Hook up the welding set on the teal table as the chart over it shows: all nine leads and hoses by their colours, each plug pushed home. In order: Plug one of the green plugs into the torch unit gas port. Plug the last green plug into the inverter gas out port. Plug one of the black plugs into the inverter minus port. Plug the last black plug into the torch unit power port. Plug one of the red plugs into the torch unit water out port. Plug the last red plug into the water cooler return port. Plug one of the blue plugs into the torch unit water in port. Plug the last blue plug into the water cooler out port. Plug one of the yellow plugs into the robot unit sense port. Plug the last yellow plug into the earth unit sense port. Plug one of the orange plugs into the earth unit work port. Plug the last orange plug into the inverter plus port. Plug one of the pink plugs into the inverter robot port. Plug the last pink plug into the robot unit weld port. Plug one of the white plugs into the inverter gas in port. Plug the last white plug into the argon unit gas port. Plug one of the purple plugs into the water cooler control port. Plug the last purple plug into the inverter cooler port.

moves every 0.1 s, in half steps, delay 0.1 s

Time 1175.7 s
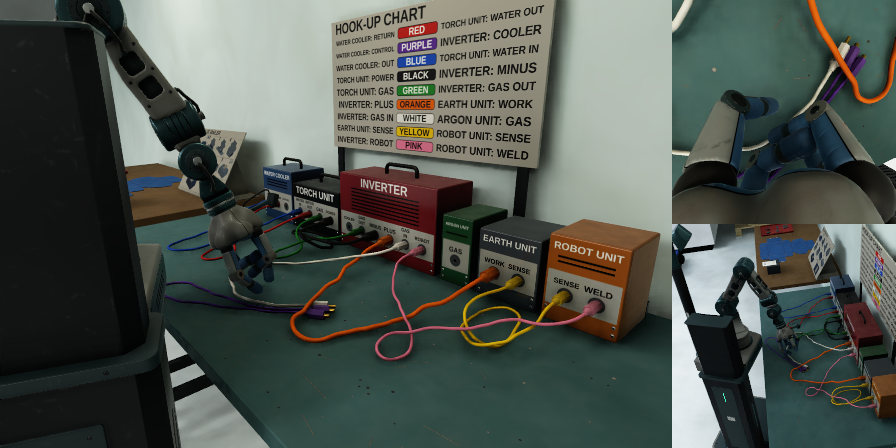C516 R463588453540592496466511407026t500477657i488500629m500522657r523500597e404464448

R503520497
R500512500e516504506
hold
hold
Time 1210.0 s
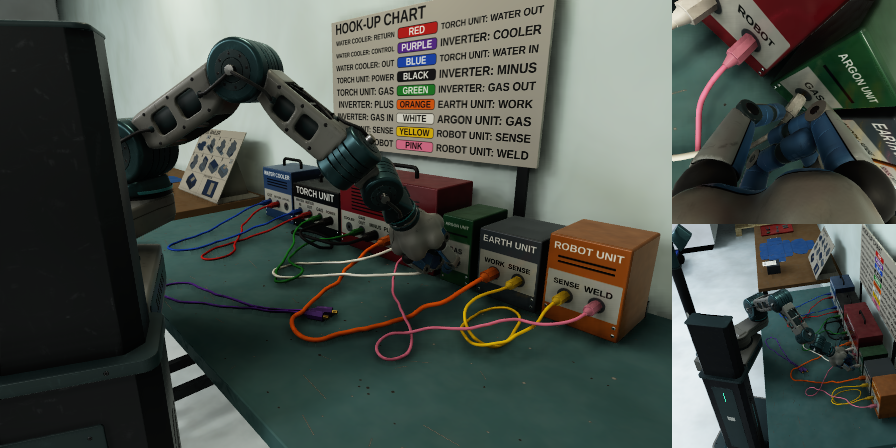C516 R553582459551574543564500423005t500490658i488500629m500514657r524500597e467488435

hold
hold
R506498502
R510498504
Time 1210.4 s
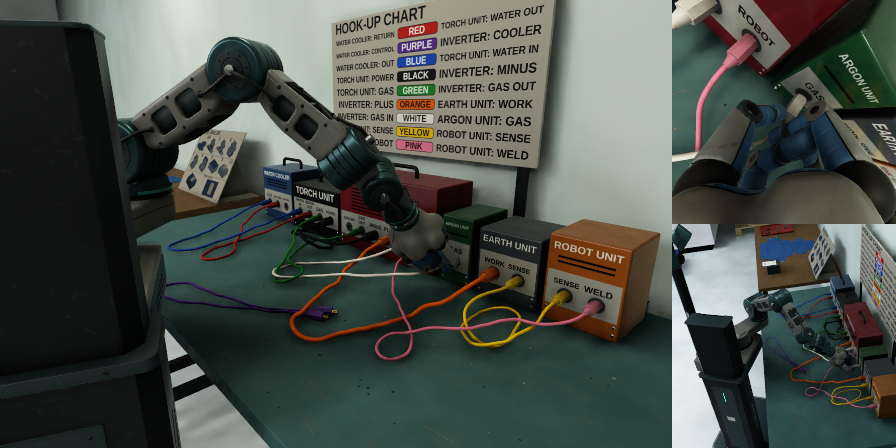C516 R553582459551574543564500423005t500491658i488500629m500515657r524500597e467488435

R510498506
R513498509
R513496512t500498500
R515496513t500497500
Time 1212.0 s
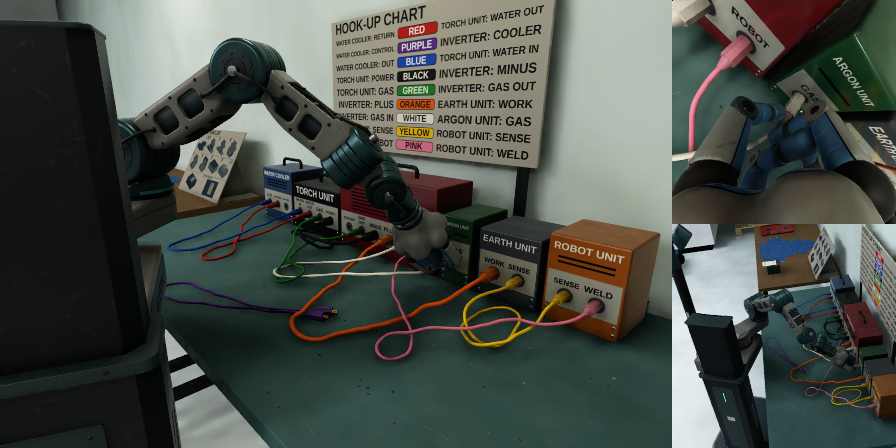C516 R554582459551574543564500423006t500489656i488500629m500513657r524500597e467488435

hold
hold
Rt500492499m500505500
hold
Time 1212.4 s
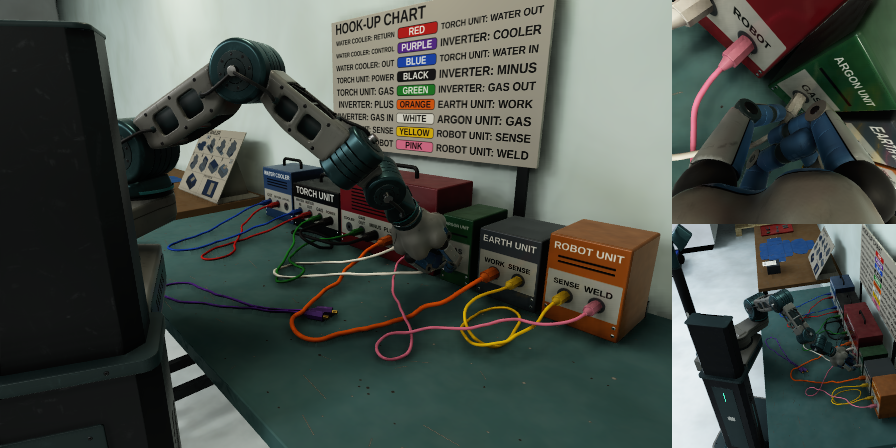C516 R554582459551574543564500423007t500489657i488500629m500515657r524500597e467488435

Rt500492499m500505500
Rt500491500m500506500
Rt500494501m500504500
Rt500497501m500502500
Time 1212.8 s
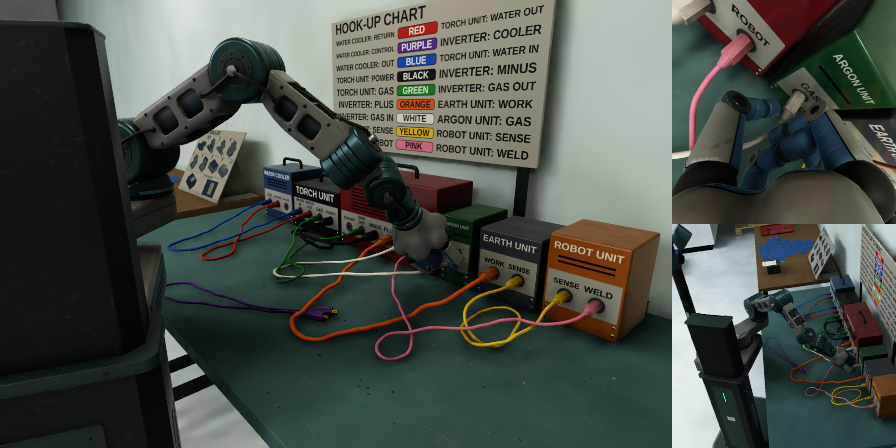C516 R554582459552574543564500423023t500479656i488500629m500521657r524500597e467488435

Rt500500501
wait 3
R485482492
R468462482499504501500e460472499
R446450476497514503500
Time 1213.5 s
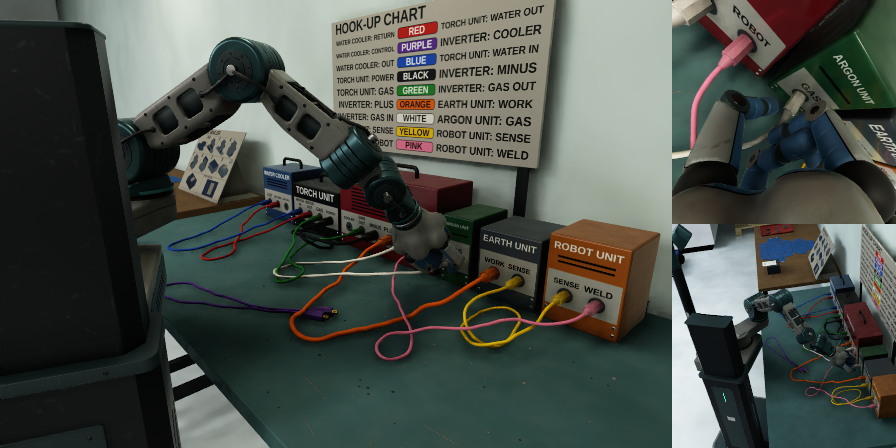C516 R552580458552574543564500423025t500478657i488500629m500522657r524500597e464485435

R429452480497526503500
R415458484498532506500
R404464484496536507500
R399470485495536509500
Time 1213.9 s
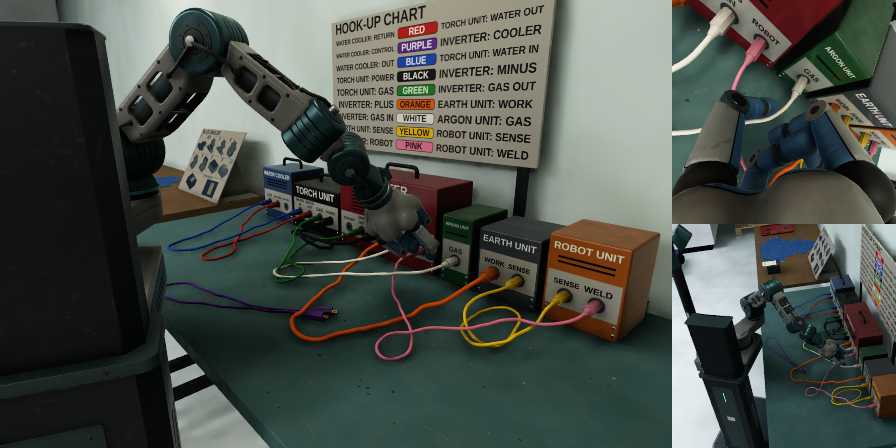C516 R540571454556576533551500414025t500478657i488500629m500522657r524500597e450476438

R393478488495536509500
R392486489498536509500
R393492491498538509500
R393496493498538509500
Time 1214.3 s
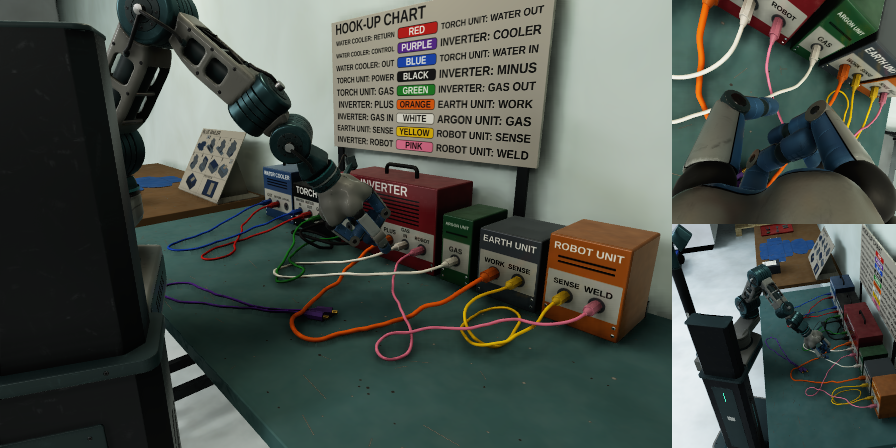C516 R518566451558579517528500404025t500478657i488500629m500522657r524500597e429464444

R392500495498538509500
R392506495498538509500
R395510498499536510500
R399514499499534510500
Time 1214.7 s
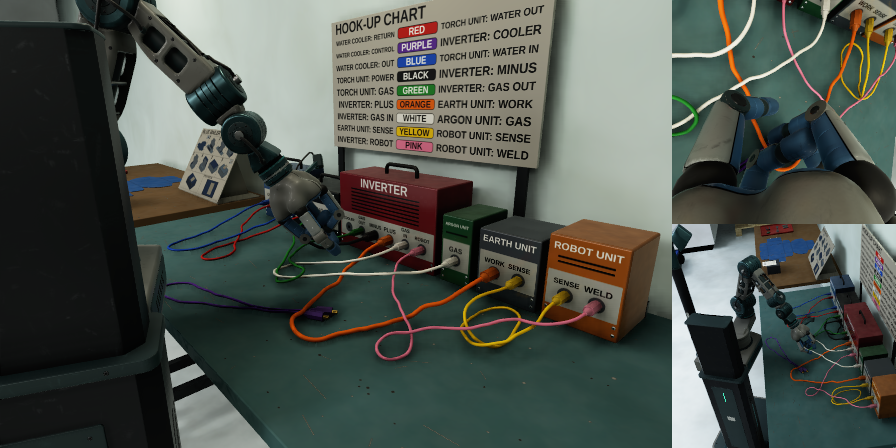C516 R493567449556583500498500400025t500478657i488500629m500522657r524500597e408457449

R406518497500534508500e446496503
R419522498499530507500e457504497
R429524498500526506500e470508497
R449528500499520504500e486510501
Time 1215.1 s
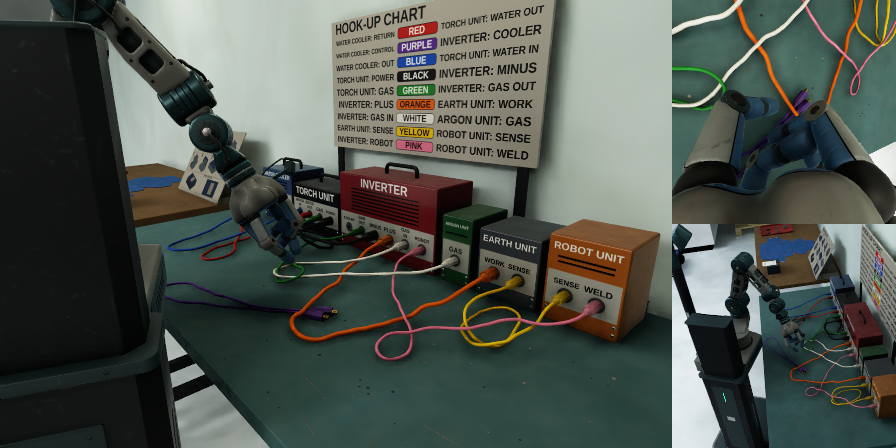C516 R475570448550586488477500403025t500478657i488500629m500522657r524500597e399457449

R467528500499512504500
R484518499
R494508500500502500500
hold
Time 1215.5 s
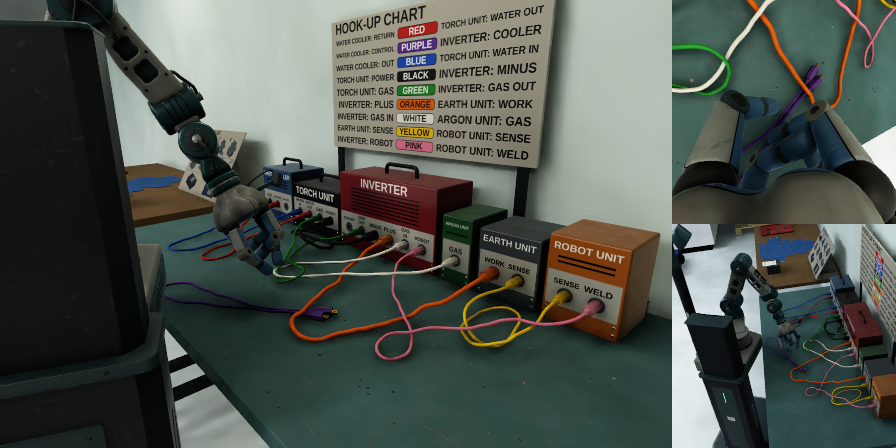C516 R469575448548587485469500405025t500478657i488500629m500522657r524500597e399459450

hold
hold
R519508493501500501500
R536518487503500503500
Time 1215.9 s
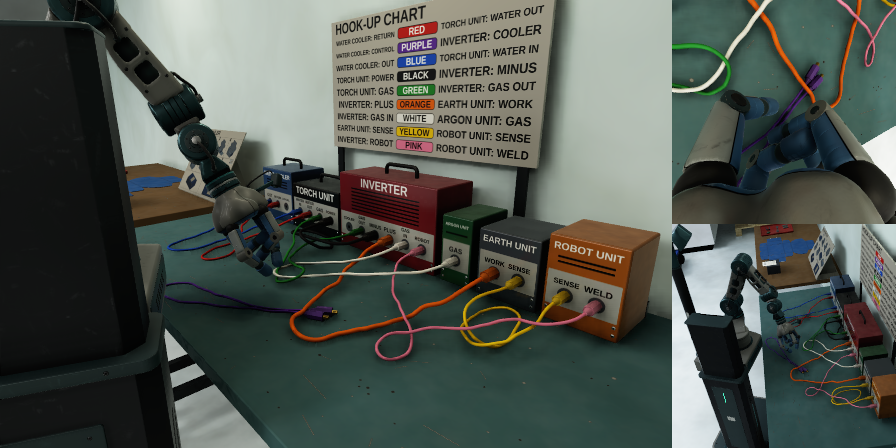C516 R469575448548586485469500405025t500478657i488500629m500522657r524500597e400459450

R544530483507500507500
R539536484513498509500
R530538484516498509500
R523538489517500507500
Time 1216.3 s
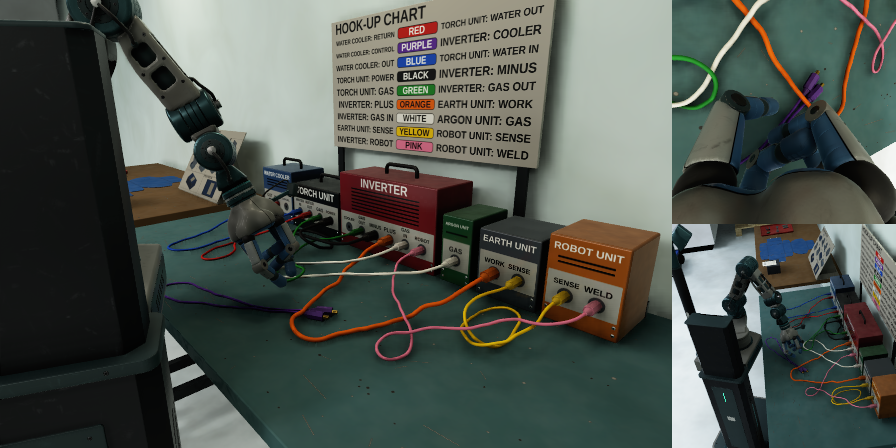C516 R476581445544589489469503405025t500478657i488500629m500522657r524500597e409462449

R517536493515500508500e552514484
R512532495510498506500e546512487
R508526497e536510492
R503518497503500500500e522510496
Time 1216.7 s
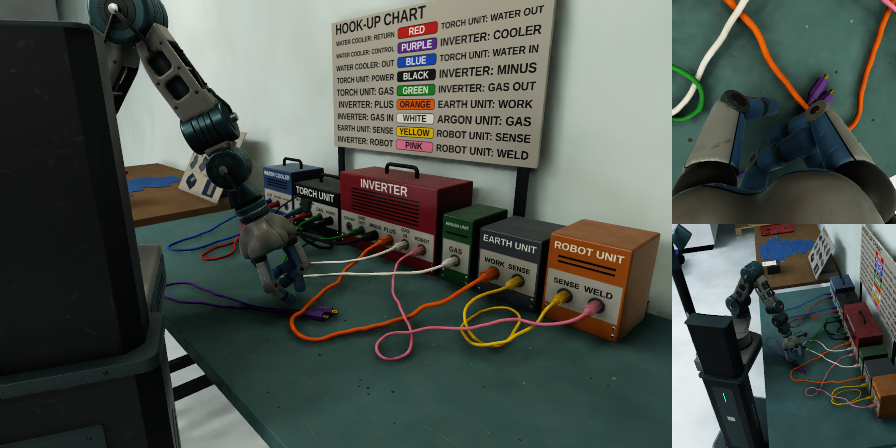C516 R480589443539592498469511405025t500478657i488500629m500522657r524500597e421466445

R499510499e513504498
R499504501
hold
hold
